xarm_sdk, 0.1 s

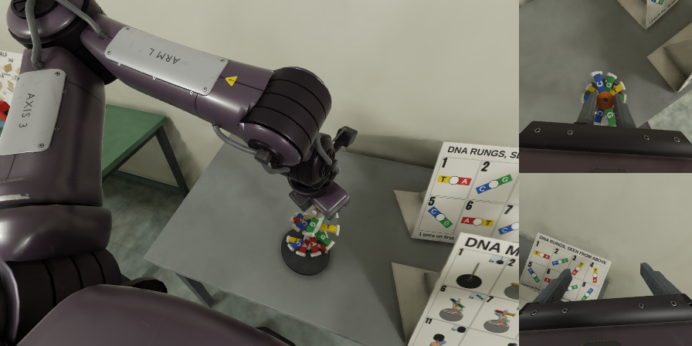R 509 -668 456, 91 36 -20, 41 -80 43, 110. L 414 26 250, 39 -22 -89, -50 -87 0, 27. Base. Head 26 47. Camera 126 32 620, 61 30 -73, 44 -90 0
right.set_servo_cartesian([509.4, -668.4, 455.7, 114.4, -61.6, 89.7])
right.set_gripper_position(850)
left.set_servo_cartesian([413.6, 26.1, 249.9, -179.9, -26.8, -29.8])
left.set_gripper_position(205)
base.move(0.0, 0.0, 0.0)
head.move(26.1, 47.0)

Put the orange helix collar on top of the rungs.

right.set_servo_cartesian([509.4, -668.3, 455.8, 114.6, -61.7, 89.5])
left.set_servo_cartesian([413.4, 25.5, 245.3, -180.0, -26.9, -29.8])
left.set_gripper_position(2)
head.move(26.0, 47.0)
